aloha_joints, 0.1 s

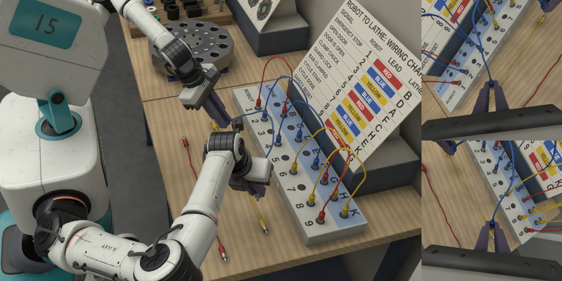R joints 131 48 -115 114 -78 63 8, 493 -154 103, 40 21 -89, 78 -58 21, 14. L joints 135 36 -118 115 -82 62 27, 492 114 101, 46 -12 -88, -68 -68 -27, 13. Torso joints 220. Base. Camera 184 -823 973, 20 69 -69, 96 -28 0
[2.355, 0.630, -2.060, 2.013, -1.436, 1.079, 0.472, 0.11, 2.293, 0.835, -2.009, 1.994, -1.363, 1.106, 0.133, 0.11, 0.220, 0.000, 0.000, 0.000]

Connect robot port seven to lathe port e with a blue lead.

[2.343, 0.609, -2.072, 2.053, -1.582, 0.976, 0.709, 0.00, 2.296, 0.919, -2.047, 2.042, -1.449, 0.983, 0.220, 0.00, 0.221, 0.000, 0.000, 0.000]
